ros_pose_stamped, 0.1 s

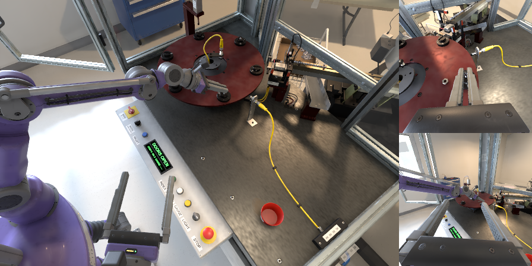R 338 -158 430, 59 80 -7, 79 -59 -14, 80. L 746 119 202, 78 -23 -58, -28 -96 0, 8. Camera 353 -355 849, 26 47 -84, 83 -55 -4
right_pose: {position: {x: 0.3375, y: -0.1584, z: 0.4299}, orientation: {x: -0.674, y: -0.283, z: -0.585, w: 0.350}}
right_gripper: {position: 0.0800}
left_pose: {position: {x: 0.7456, y: 0.1192, z: 0.2017}, orientation: {x: 0.881, y: -0.123, z: 0.453, w: 0.065}}
left_gripper: {position: 0.0077}

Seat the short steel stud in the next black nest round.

right_pose: {position: {x: 0.3373, y: -0.1585, z: 0.4300}, orientation: {x: -0.674, y: -0.283, z: -0.585, w: 0.350}}
left_pose: {position: {x: 0.7456, y: 0.1192, z: 0.1977}, orientation: {x: 0.881, y: -0.123, z: 0.453, w: 0.065}}
left_gripper: {position: 0.0000}
